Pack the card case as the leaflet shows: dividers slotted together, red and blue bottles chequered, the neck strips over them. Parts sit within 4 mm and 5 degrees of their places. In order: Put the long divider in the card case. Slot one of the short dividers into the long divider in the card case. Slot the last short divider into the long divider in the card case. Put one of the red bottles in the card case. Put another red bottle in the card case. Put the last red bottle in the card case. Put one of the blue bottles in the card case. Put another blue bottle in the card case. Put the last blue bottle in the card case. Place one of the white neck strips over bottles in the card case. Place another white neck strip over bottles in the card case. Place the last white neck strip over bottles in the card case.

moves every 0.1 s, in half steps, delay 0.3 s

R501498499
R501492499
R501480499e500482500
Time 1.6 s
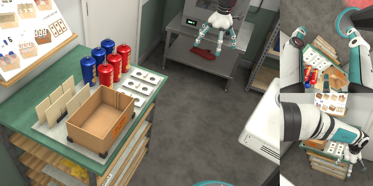C544 R598653500500600500438500421158t500410647i585472647m553573647r447573647l415472647e632534422

R501464499e500464500
R503452500e501456499
R503448500e501458496
R503454497e501460499
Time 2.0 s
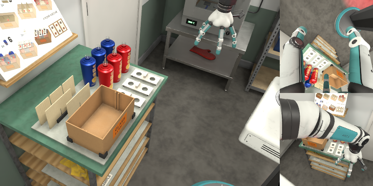C544 R598648500500600500438500421158t500410647i585472647m553573647r447573647l415472647e632530422

R503462497e500460500
R501470499e497462506
R501484499e497474506
hold
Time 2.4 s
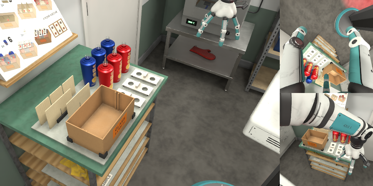C544 R598638500500600500438500421158t500410647i585472647m553573647r447573647l415472647e632521421

hold
hold
hold
hold
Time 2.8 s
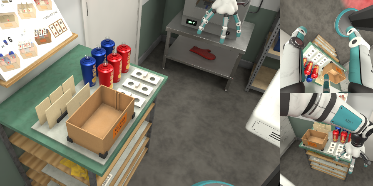C544 R598637500500600500438500421158t500410647i585472647m553573647r447573647l415472647e632518422

B503500501
B509499504
B517499507
B525498510
B532498513
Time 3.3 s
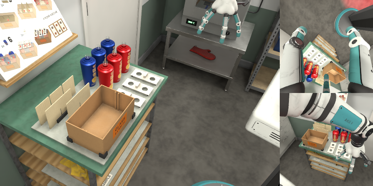C544 R598636500500600500438500421158t500410647i585472647m553573647r447573647l415472647e630518423

B538497516
B542497518
B546497519
B548497520
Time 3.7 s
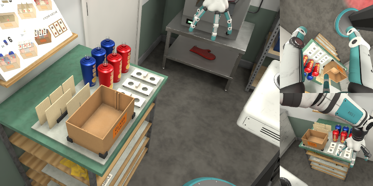C544 R585636506500600500441500419158t500410647i585472647m553573647r447573647l415472647e619518431

R500498500 B549497521
B549497520
B548497520
B545497519
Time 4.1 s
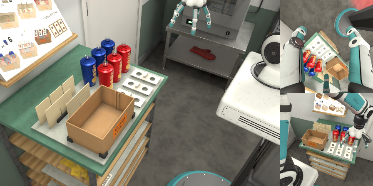C544 R562636516500600500446500416158t500410647i585472647m553573647r447573647l415472647e600518443

B541497517
B536498515
B530498512
B523498509
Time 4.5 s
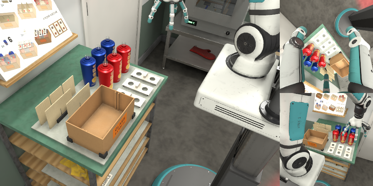C544 R538637524500600500451500413158t500410647i585472647m553573647r447573647l415472647e582518453

B516499507
B508499504
hold
hold
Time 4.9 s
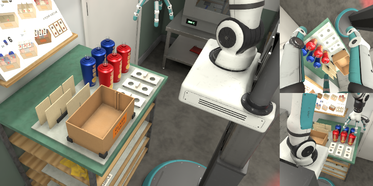C544 R524636528500600500454500411158t500410647i585472647m553573647r447573647l415472647e572517457

hold
hold
R497502499
R486512490500502500500t500504500i496501500m498497500r502497500l504501500
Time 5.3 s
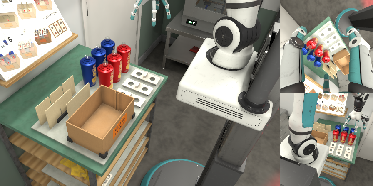C544 R523636528500600500455500411158t500410647i585472647m553573647r447573647l415472647e571517458

R474526479500506500500t500507500i493502500m496494500r504494500l507502500
R461540471500514500500t500510500i491503500m494492500r506492500l509503500
R449550465500522500500t500510500i491503500m494492500r506492500l509503500
R442554462501530502500t500508500i490503500m494492500r506492500l510503500
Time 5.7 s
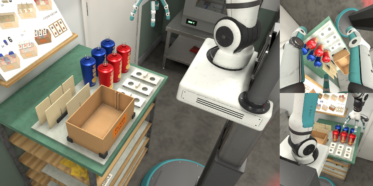C544 R520638526500600500454500411158t500413647i583473647m551571647r449571647l417473647e569518459

R441556460501534502500t500506500i490503500m494492500r506492500l510503500
R441556460500536500500t500505500i490504500m494491500r506491500l510504500
R441556460498536501500t500506500i490504500m494491500r506491500l510504500
R441554460499536503500t500507500i490504500m494491500r506491500l510504500
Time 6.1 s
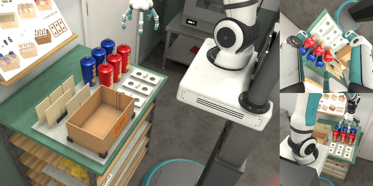C544 R509650519500600500438500422134t500425647i571477647m544560647r456560647l429477647e560522462

R440552459501536502500t500508500i489503500m493491500r507491500l511503500
R437548458501536502500t500508500i489503500m493491500r507491500l511503500
R435546458501536502500t500508500i489503500m493491500r507491500l511503500
R433540456499536503500t500508500i489504500m493491500r507491500l511504500
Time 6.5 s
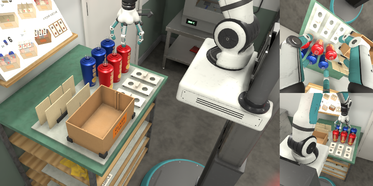C544 R495663510501600500418500442111t500433647i559481647m537550647r463550647l441481647e548528464

R432536454498536501500t500508500i489504500m493491500r507491500l511504500
R429530454498536501500t500509500i494502500m496494500r504494500l506502500
R428526452501536502500t500510500i495502500m497495500r503495500l505502500
R427520450501536502500t500511500i496501500m497496500r503496500l504501500
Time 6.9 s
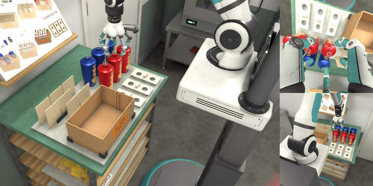C544 R480673500500600500406500467086t500443647i546485647m528539647r472539647l454485647e537536463

R426516452499534503500
R426512452499534503500t500508498i487504496m492489496r508489496l513504496
R426510452498536501500t500502500i499500500m500499500r501500500l501500500
R426508452500536500500t500503499i498501499m499499499r501499499l502501499
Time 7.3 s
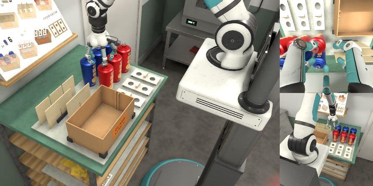C544 R463679489501600500400501494068t500455647i539487647m524533647r476533647l461487647e526544459

R426506452500536500500t500501500i505498501m503505501r497505501l495498501
R424506450499536503500
R424508453499534503500r498502501
R428510455499526503500
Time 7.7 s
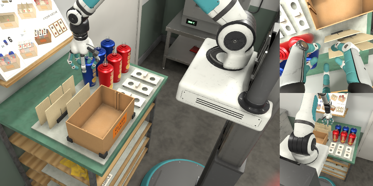C544 R445681478501600500402501522058t500460646i534489646m521529646r479529646l466489646e517552454

R433514456498518501500
R447516466500510500500
R464518476
R485510489499500503500
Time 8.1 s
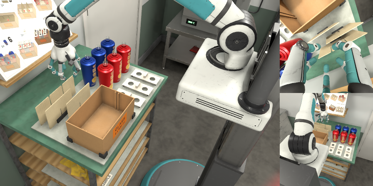C544 R428684467500600500410500543062t500461646i537488646m523532646r477532647l463488646e509564449

hold
hold
hold
hold
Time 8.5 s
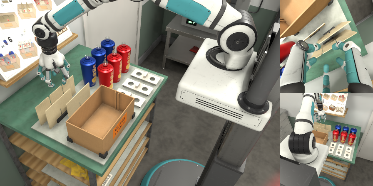C544 R421687462501600500411500546062t500461646i537488646m523532646r477532647l463488646e507570447

hold
hold
R506496501
hold
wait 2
